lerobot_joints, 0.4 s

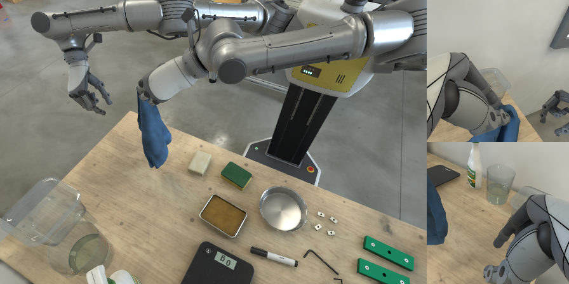R joints 103 47 131 46 -85 -97 -71, 610 -601 211, -12 41 -91, 97 26 -1, 16, tips 15 28 134, 17 73 136, 7 47 80, -11 43 72. L joints 125 9 -106 52 -46 26 -115, 619 -396 367, -15 -70 -70, -98 20 0, 0, tips 17 -43 135, 18 -57 136, 7 -48 67, -11 -47 60. Torso joints 737. Camera 948 -49 759, -54 -26 -80, -44 90 1
{"right_j1.pos": 102.6, "right_j2.pos": 47.3, "right_j3.pos": 131.1, "right_j4.pos": 45.7, "right_j5.pos": -85.1, "right_j6.pos": -97.1, "right_j7.pos": -70.8, "right_grip.pos": 16, "right_thumb_x.pos": 14.8, "right_thumb_y.pos": 27.7, "right_thumb_z.pos": 133.8, "right_index_x.pos": 16.6, "right_index_y.pos": 73.4, "right_index_z.pos": 135.6, "right_middle_x.pos": 6.9, "right_middle_y.pos": 47.0, "right_middle_z.pos": 80.4, "right_ring_x.pos": -11.0, "right_ring_y.pos": 43.1, "right_ring_z.pos": 71.7, "left_j1.pos": 125.1, "left_j2.pos": 8.7, "left_j3.pos": -105.9, "left_j4.pos": 52.0, "left_j5.pos": -45.8, "left_j6.pos": 25.6, "left_j7.pos": -115.2, "left_grip.pos": 0, "left_thumb_x.pos": 17.3, "left_thumb_y.pos": -43.3, "left_thumb_z.pos": 134.7, "left_index_x.pos": 17.7, "left_index_y.pos": -56.9, "left_index_z.pos": 136.0, "left_middle_x.pos": 7.0, "left_middle_y.pos": -48.3, "left_middle_z.pos": 67.4, "left_ring_x.pos": -10.8, "left_ring_y.pos": -46.8, "left_ring_z.pos": 60.2, "t1.pos": 737.2}

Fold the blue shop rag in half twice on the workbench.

{"right_j1.pos": 102.6, "right_j2.pos": 47.3, "right_j3.pos": 131.1, "right_j4.pos": 45.7, "right_j5.pos": -85.1, "right_j6.pos": -97.1, "right_j7.pos": -70.9, "right_grip.pos": 16, "right_thumb_x.pos": 14.5, "right_thumb_y.pos": 27.6, "right_thumb_z.pos": 133.8, "right_index_x.pos": 16.5, "right_index_y.pos": 73.6, "right_index_z.pos": 135.6, "right_middle_x.pos": 6.9, "right_middle_y.pos": 47.0, "right_middle_z.pos": 80.5, "right_ring_x.pos": -11.0, "right_ring_y.pos": 43.1, "right_ring_z.pos": 71.8, "left_j1.pos": 125.1, "left_j2.pos": 8.8, "left_j3.pos": -105.9, "left_j4.pos": 52.0, "left_j5.pos": -45.8, "left_j6.pos": 25.5, "left_j7.pos": -115.2, "left_grip.pos": 0, "left_thumb_x.pos": 21.2, "left_thumb_y.pos": -78.8, "left_thumb_z.pos": 117.0, "left_index_x.pos": 25.5, "left_index_y.pos": -21.0, "left_index_z.pos": 116.2, "left_middle_x.pos": 7.0, "left_middle_y.pos": -48.3, "left_middle_z.pos": 67.3, "left_ring_x.pos": -10.8, "left_ring_y.pos": -46.9, "left_ring_z.pos": 60.2, "t1.pos": 737.2}
